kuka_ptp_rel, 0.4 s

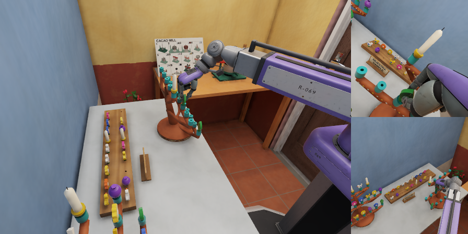R joints 53 93 64 36 -72 -62, 498 -413 1050, 7 0 -100, 100 7 7, 0, tips 16 40 122, 16 60 122, 7 32 70, -8 29 64, -17 31 56. Torso joints 710. Base. Camera 683 267 1468, -17 -78 -60, -98 18 4

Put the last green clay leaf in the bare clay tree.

PTP_REL {A1 -0.09, A2 -0.08, A3 -0.9, A4 -0.01, A5 0.11, A6 0.03}
SET_thumb({thumb_x -2.0, thumb_y -11.1, thumb_z 4.0})
SET_index({index_x -2.0, index_y 12.1, index_z 3.0})
SET_ring({ring_x 0.3, ring_y -0.4, ring_z 0.6})
SET_little({little_x -0.9, little_y 0.8, little_z -2.0})
